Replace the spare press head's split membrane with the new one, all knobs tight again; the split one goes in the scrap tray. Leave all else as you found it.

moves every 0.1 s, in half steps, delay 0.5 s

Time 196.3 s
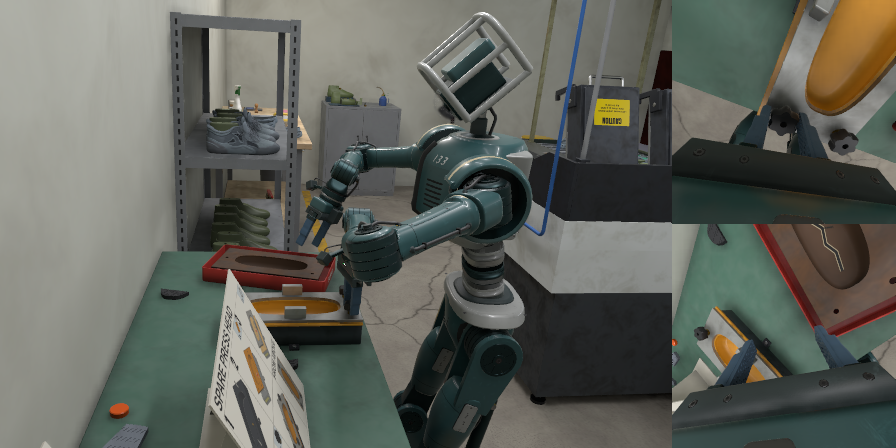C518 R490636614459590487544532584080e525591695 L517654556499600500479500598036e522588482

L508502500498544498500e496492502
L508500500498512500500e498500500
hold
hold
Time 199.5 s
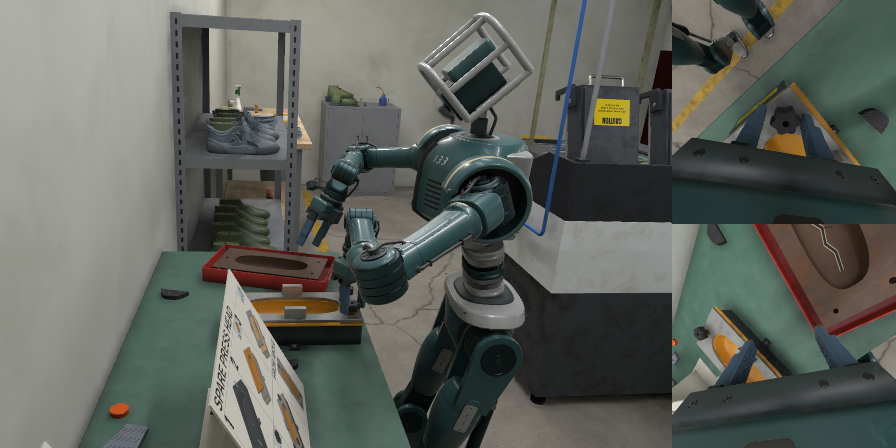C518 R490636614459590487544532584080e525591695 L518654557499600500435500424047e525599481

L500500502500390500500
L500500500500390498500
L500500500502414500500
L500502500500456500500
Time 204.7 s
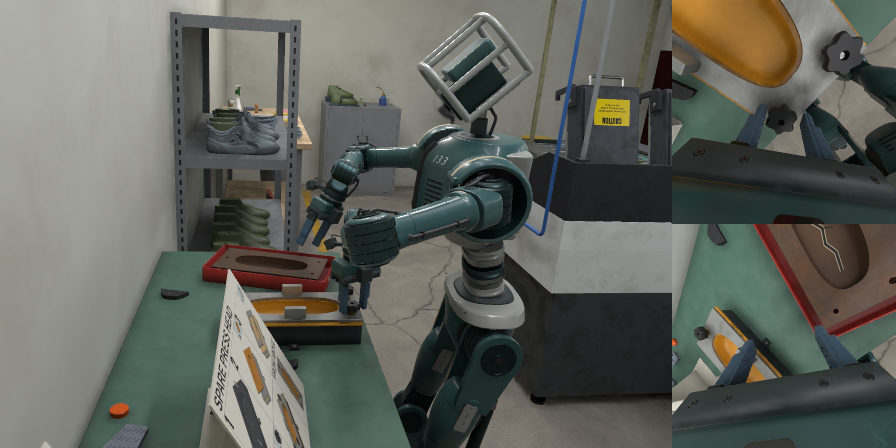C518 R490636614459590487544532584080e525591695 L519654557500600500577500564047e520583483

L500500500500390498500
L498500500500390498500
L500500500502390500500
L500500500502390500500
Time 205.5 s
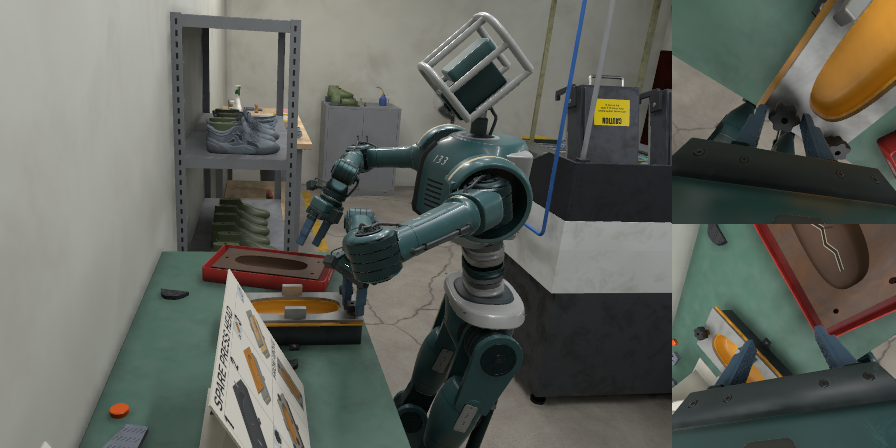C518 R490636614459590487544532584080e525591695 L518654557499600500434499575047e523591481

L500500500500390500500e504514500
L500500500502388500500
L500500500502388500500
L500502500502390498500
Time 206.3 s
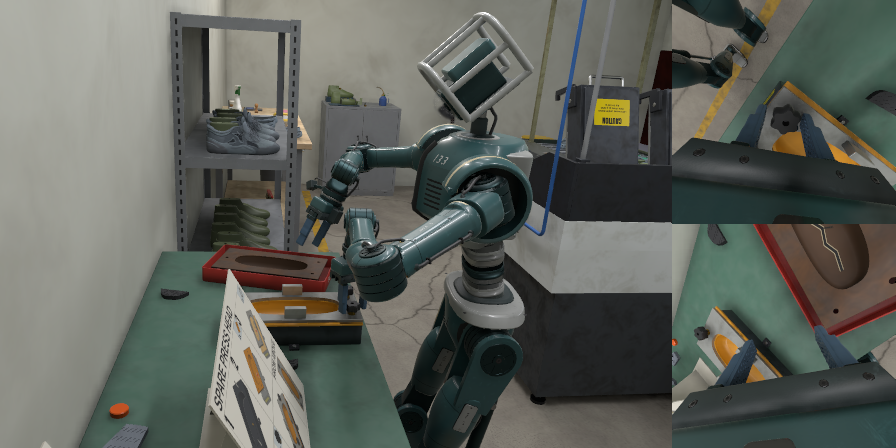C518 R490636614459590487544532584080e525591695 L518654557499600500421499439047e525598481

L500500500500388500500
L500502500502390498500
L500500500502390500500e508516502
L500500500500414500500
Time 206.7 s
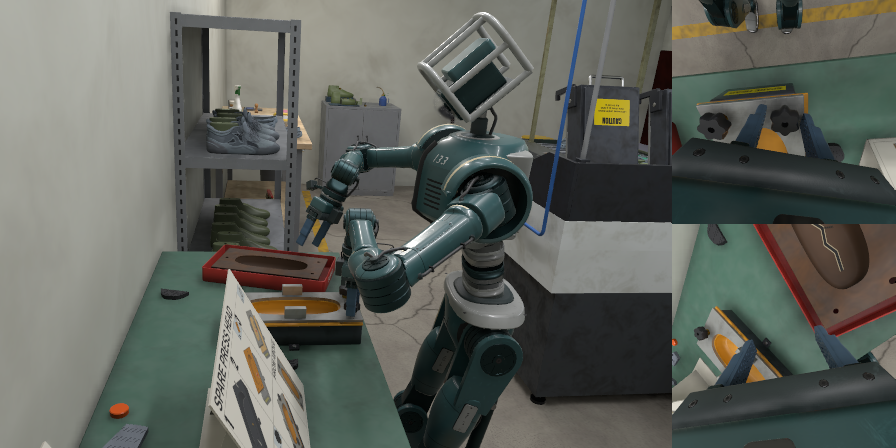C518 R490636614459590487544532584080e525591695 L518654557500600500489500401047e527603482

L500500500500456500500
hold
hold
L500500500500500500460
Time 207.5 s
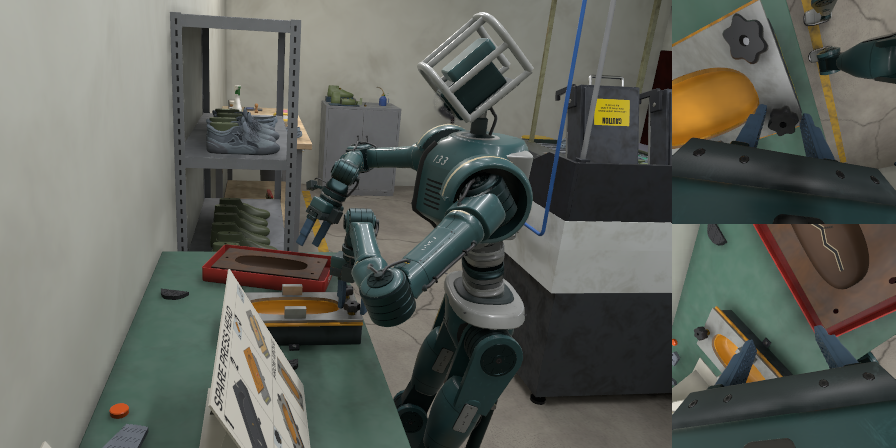C518 R490636614459590487544532584080e525591695 L518654557500600500589501454047e530609483

L502500500498568500490
L500500500498600500500
L500500500498610500500
L500500500498610500500
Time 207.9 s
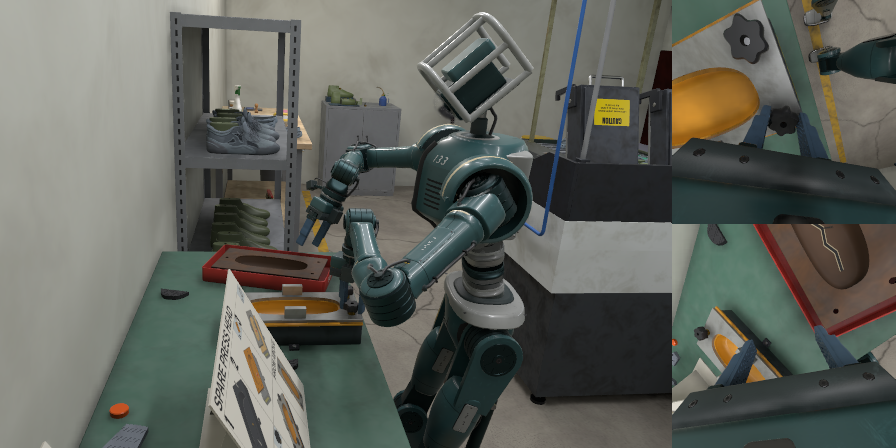C518 R490636614459590487544532584080e525591695 L518654557499600500589501454036e530609483

L500500500498610500500
L500500502498610502500
L498500502498612502500e488476500
L498500504498612502500
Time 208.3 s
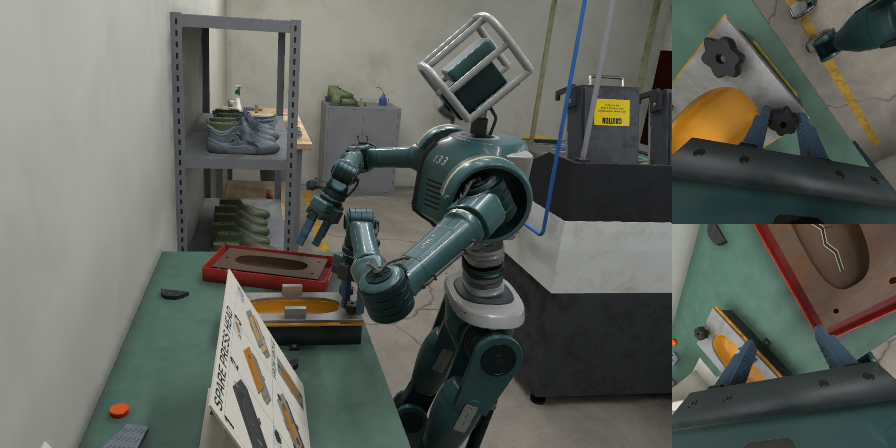C518 R490636614459590487544532584080e525591695 L519654557500600500563500422036e529607482

L500500504498612502500
L500500506500612502500
L500500506500612502500
L500500506500612502500e488474504
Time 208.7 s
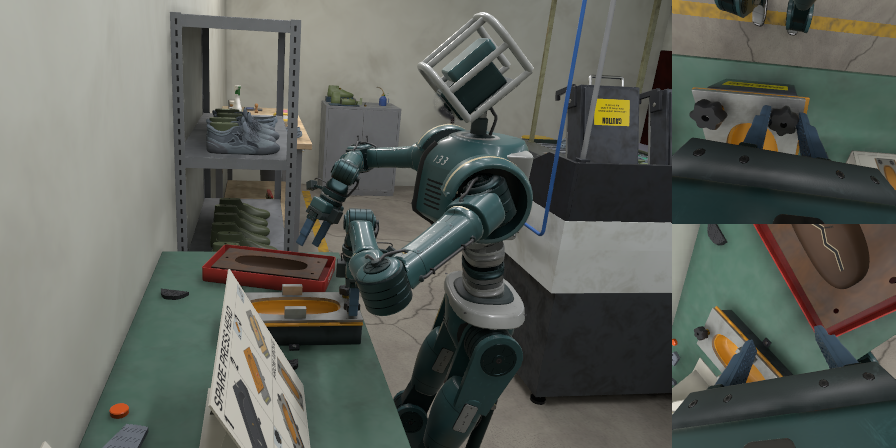C518 R490636614459590487544532584080e525591695 L519654556500600500489500401036e527603481

L502500508500612502500
L502500508500612502500
L504500508500612502500
L504500508500612502500
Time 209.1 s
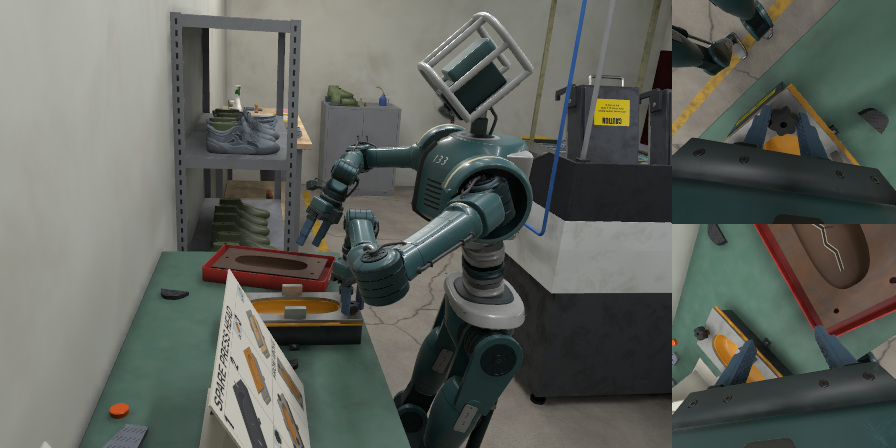C518 R490636614459590487544532584080e525591695 L518654556500600500420500439036e526598481

L506500508500612502500
L506500508502612500500
L508500508502612500500
L508500506502612500500e494480504
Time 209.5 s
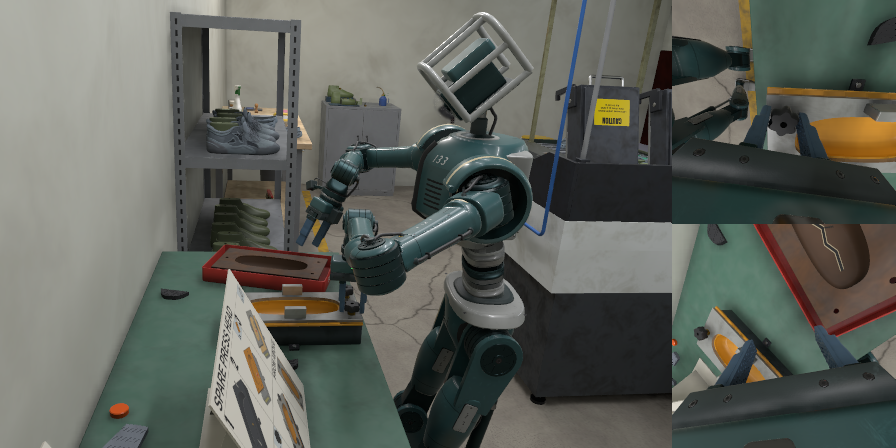C518 R490636614459590487544532584080e525591695 L518654556500600500401500516036e524593481

L510500506502612498500e492476506
L510500504500612498500
L510500504500612500500
L510500502500612500500
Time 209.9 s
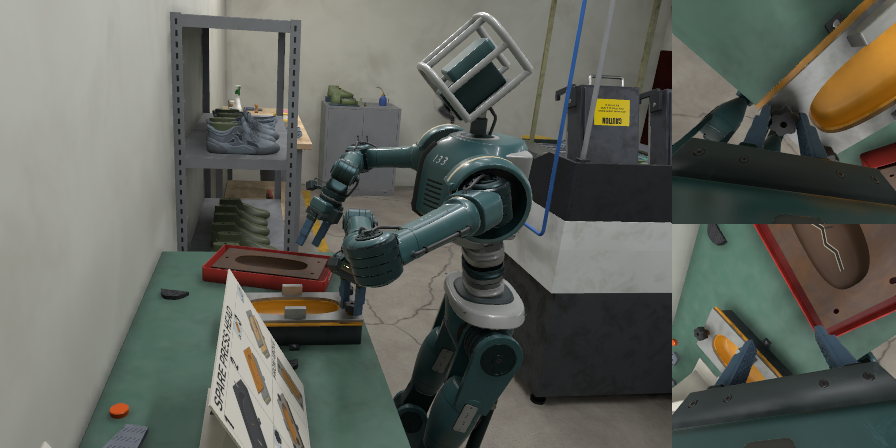C518 R490636614459590487544532584080e525591695 L517654556499600499443500582036e522590481

L510500502500614500500
L504500504500590498500
L502500506500548498500
hold
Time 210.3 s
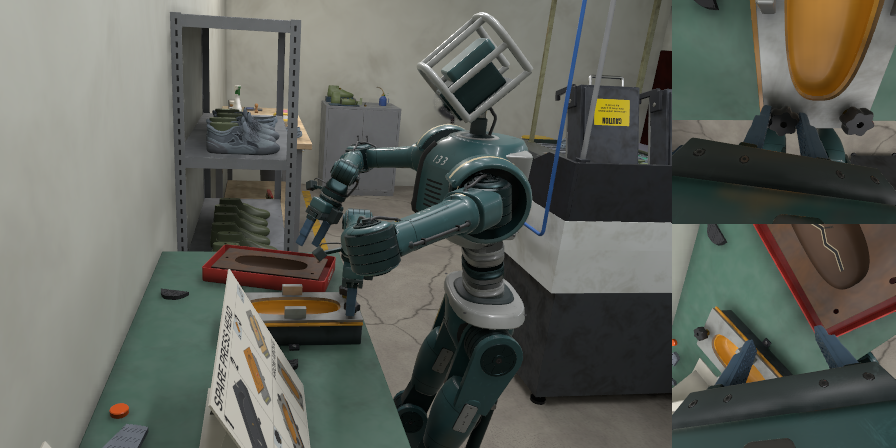C518 R490636614459590487544532584080e525591695 L517654556499600500519500598036e521586482

hold
L504500506502506500519
hold
L502500506
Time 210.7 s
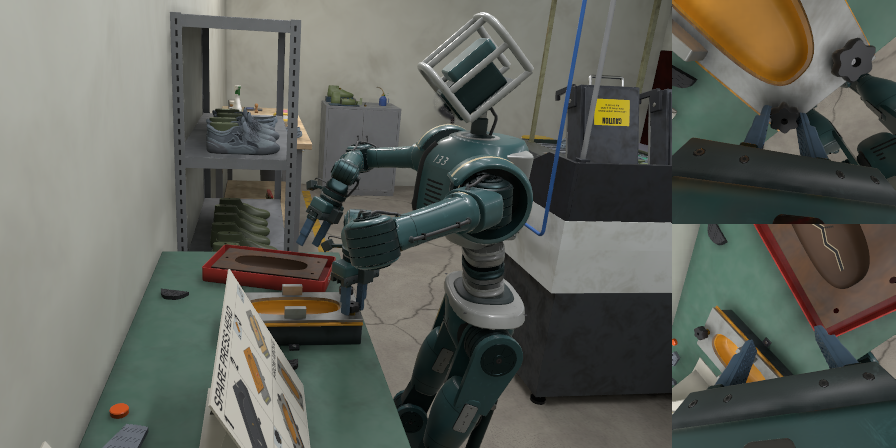C518 R490636614459590487544532584080e525591695 L518654556499600500580500560035e521583482

hold
L500496500
L500474500
L498452498500498502526
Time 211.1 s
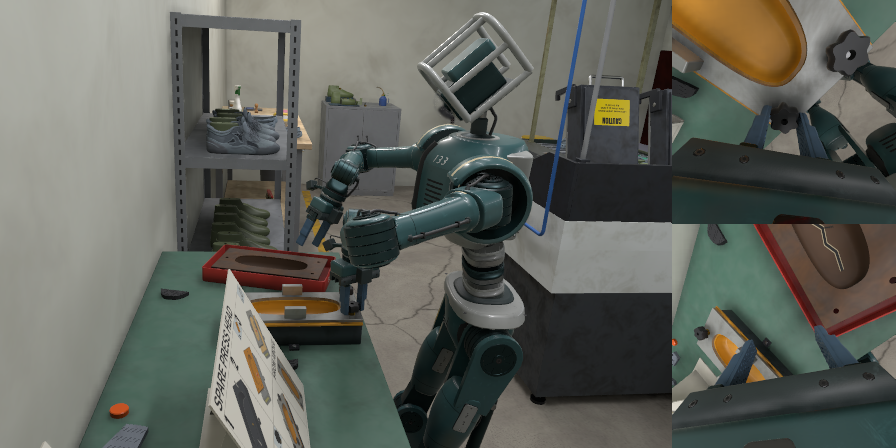C518 R490636614459590487544532584080e525591695 L518654556500600500583500555041e520583483

L490440486500492504500
L481444473502484508500
L473462459504476512500
L466480449505470516500
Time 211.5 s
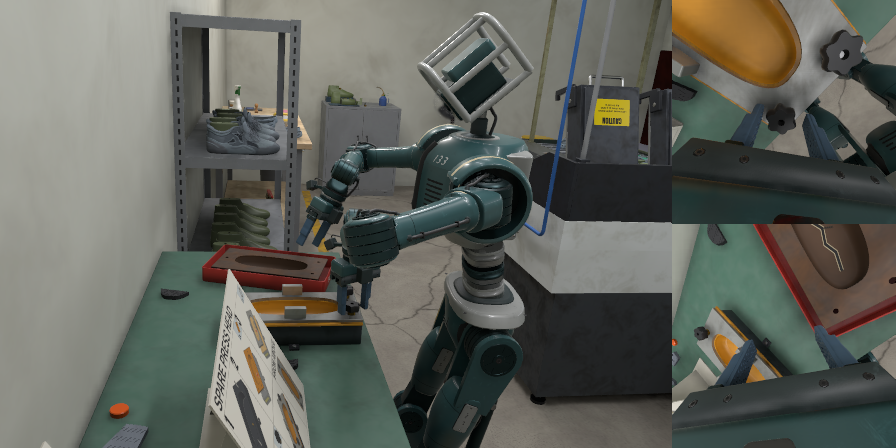C518 R490636614459590487544532584080e525591695 L519654557500600500584500554054e520582483

L462490445505466518500e552488448
L462492445505466518500
L462492445505468518500
L462492445505468518500
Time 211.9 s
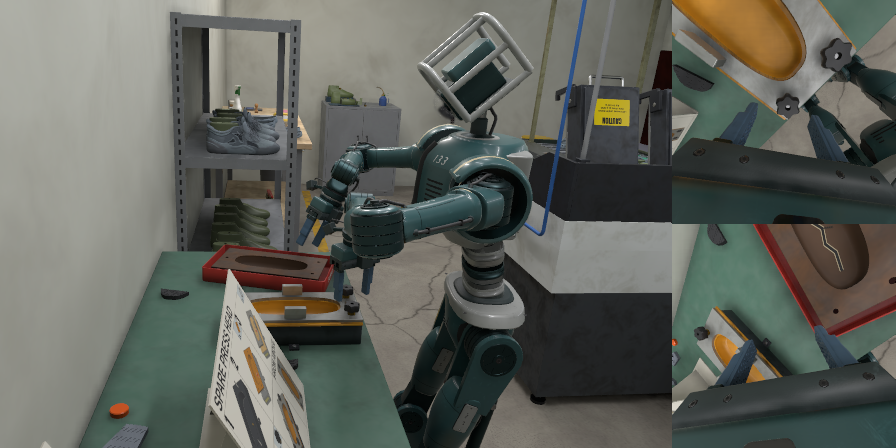C518 R490636614459590487544532584080e525591695 L517643554497600501581502559074e523577479

L462492445505468518500
L462492445505468516500
L462490443505466516500
L462490443505466518500
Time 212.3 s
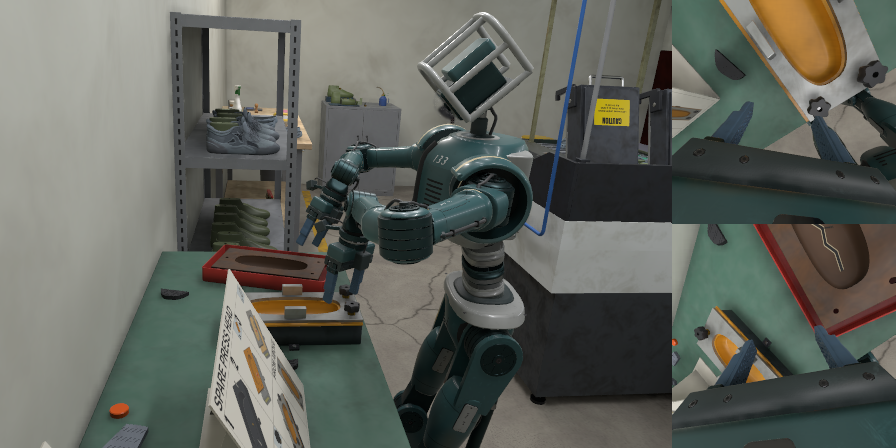C518 R490635614459590487544532584080e525591695 L509640543484599502564509576080e534575468

L464492443505468518500
L466492447505470516500
L473492457504476514500
L479494469502482510500
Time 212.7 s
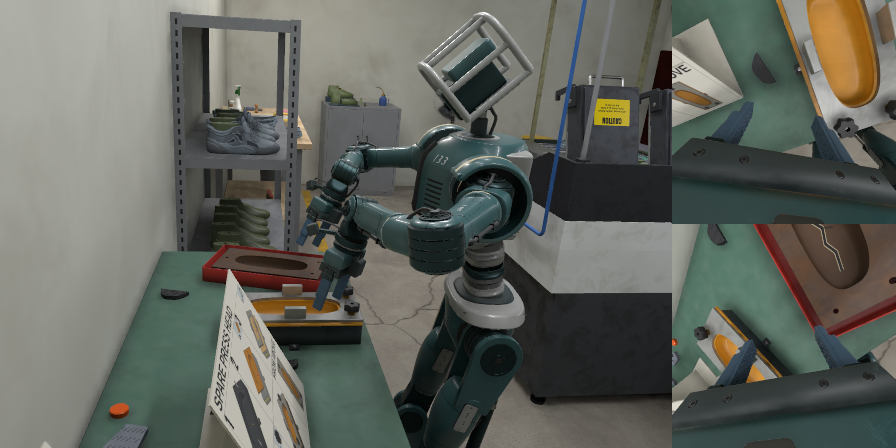C518 R490636614459590487544532584080e525591695 L502638531472596500544513589080e545575461

L489498484
hold
L500500500
hold
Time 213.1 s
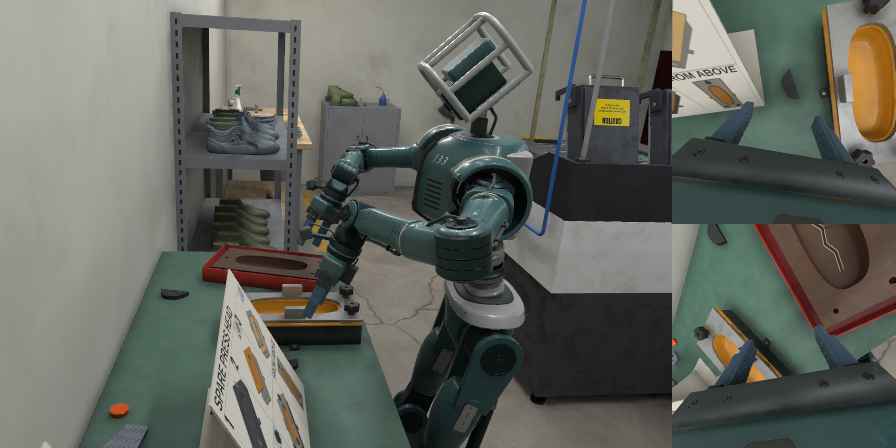C518 R490636614459590487544532584080e525591695 L494636519460592495520513597080e554576457

hold
hold
hold
hold
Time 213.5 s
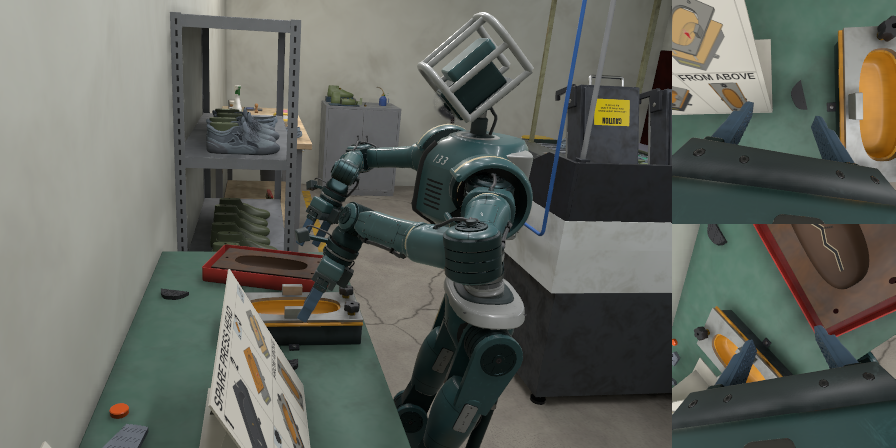C518 R490636614459590487544532584080e525591695 L492635514457590493511513598080e557576456

hold
hold
hold
hold
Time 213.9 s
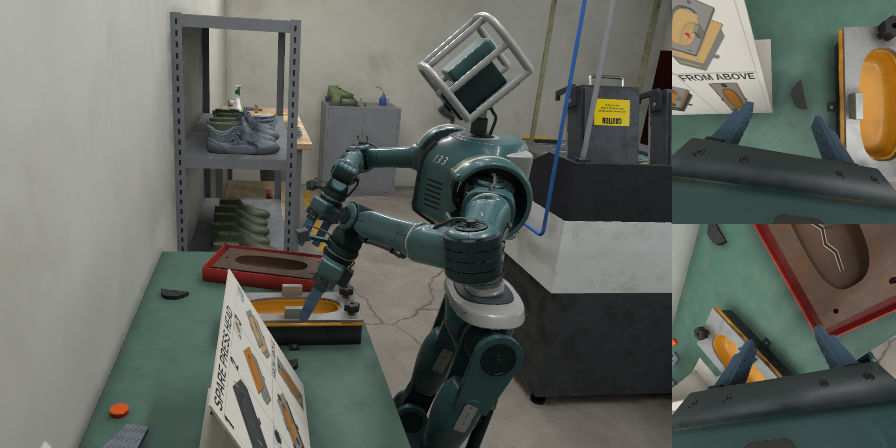C518 R490636614459590487544532584080e525591695 L492635514457590493512513598080e557576456

hold
hold
hold
hold
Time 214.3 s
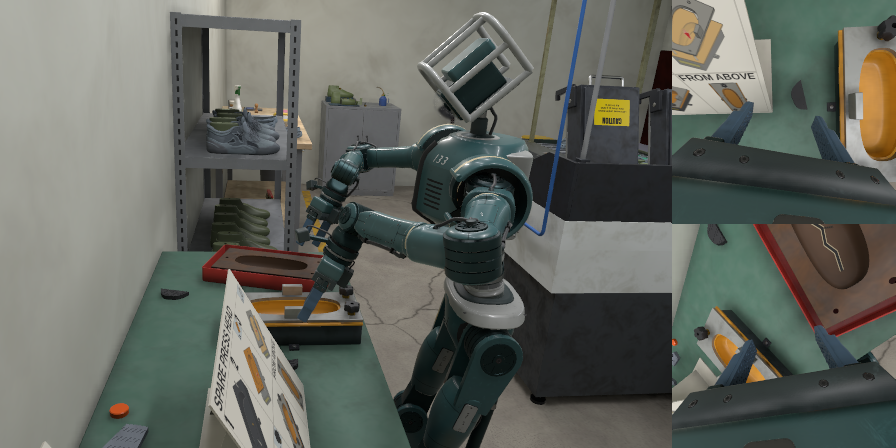C518 R490636614459590487544532584080e525591695 L492635514457590493512513598080e557576456

done
